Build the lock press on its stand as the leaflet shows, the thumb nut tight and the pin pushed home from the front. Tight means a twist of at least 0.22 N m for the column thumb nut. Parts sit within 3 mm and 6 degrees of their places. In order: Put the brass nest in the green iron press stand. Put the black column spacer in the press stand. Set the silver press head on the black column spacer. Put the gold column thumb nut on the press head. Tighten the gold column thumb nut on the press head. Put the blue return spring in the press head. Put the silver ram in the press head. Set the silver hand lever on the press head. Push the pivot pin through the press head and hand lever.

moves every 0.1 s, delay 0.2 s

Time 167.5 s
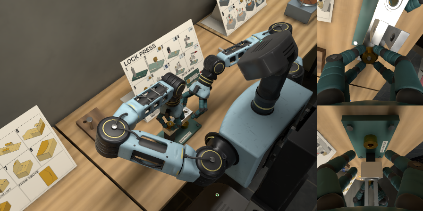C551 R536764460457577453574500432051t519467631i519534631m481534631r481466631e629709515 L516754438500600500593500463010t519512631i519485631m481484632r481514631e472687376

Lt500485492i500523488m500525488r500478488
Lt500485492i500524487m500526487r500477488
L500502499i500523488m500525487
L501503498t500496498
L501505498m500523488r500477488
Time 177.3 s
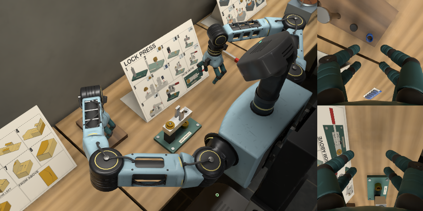C551 R561751501500600500574500432056t519464631i519536631m481535631r481464631e637698514 L448757428500600499597499475036t519526631i519474631m481474631r481526631e469694355

L500514498500500501500
L499526498
L500534498501500501500
L500536499
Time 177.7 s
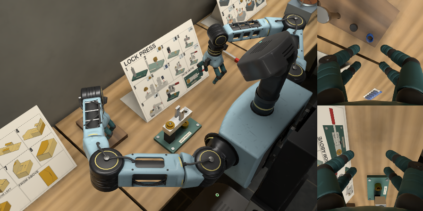C551 R561751501500600500574500432056t519464631i519536631m481535631r481464631e637698514 L448759428500600499597500475036t519526631i519474631m481474631r481526631e469695355

L501534499e499509505
L501526499
L501519499
L501511499
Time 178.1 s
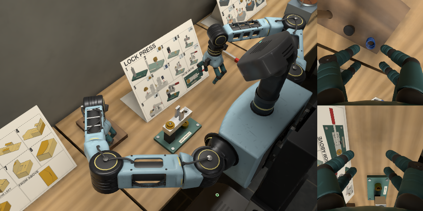C551 R561751501500600500574500432056t519464631i519536631m481535631r481464631e637698514 L448769428499600500597501475036t519526631i519474631m481474631r481526631e469699356

hold
hold
hold
hold
